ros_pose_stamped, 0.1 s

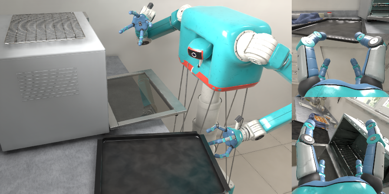R 394 -82 334, 55 83 -7, 79 -54 -29, 126, tips 0 -73 123, 72 0 123, 0 72 123, -72 0 123. L 216 376 0, 100 9 0, 7 -71 70, 83, tips 0 49 123, 48 0 123, 0 -48 123, -47 0 123. Camera 752 1063 672, -30 -81 -50, -94 33 3
right_pose: {position: {x: 0.3943, y: -0.0818, z: 0.3345}, orientation: {x: -0.688, y: -0.250, z: -0.546, w: 0.408}}
right_gripper: {position: 0.1261}
right_thumb: {thumb_x: 0.0000, thumb_y: -0.0725, thumb_z: 0.1232}
right_index: {index_x: 0.0724, index_y: 0.0000, index_z: 0.1233}
right_middle: {middle_x: 0.0000, middle_y: 0.0724, middle_z: 0.1233}
right_ring: {ring_x: -0.0724, ring_y: 0.0000, ring_z: 0.1233}
left_pose: {position: {x: 0.2165, y: 0.3756, z: 0.0003}, orientation: {x: 0.642, y: 0.300, z: 0.665, w: 0.237}}
left_gripper: {position: 0.0829}
left_thumb: {thumb_x: 0.0000, thumb_y: 0.0486, thumb_z: 0.1231}
left_index: {index_x: 0.0477, index_y: 0.0000, index_z: 0.1235}
left_middle: {middle_x: 0.0000, middle_y: -0.0477, middle_z: 0.1235}
left_ring: {ring_x: -0.0473, ring_y: 0.0000, ring_z: 0.1234}

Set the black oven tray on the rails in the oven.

right_pose: {position: {x: 0.3946, y: -0.0818, z: 0.3344}, orientation: {x: -0.687, y: -0.250, z: -0.546, w: 0.408}}
left_pose: {position: {x: 0.2461, y: 0.3734, z: 0.0007}, orientation: {x: 0.638, y: 0.306, z: 0.667, w: 0.232}}
left_gripper: {position: 0.0841}
left_thumb: {thumb_x: 0.0000, thumb_y: 0.0484, thumb_z: 0.1230}
left_index: {index_x: 0.0491, index_y: 0.0000, index_z: 0.1234}
left_middle: {middle_x: 0.0000, middle_y: -0.0492, middle_z: 0.1234}
left_ring: {ring_x: -0.0490, ring_y: 0.0000, ring_z: 0.1233}
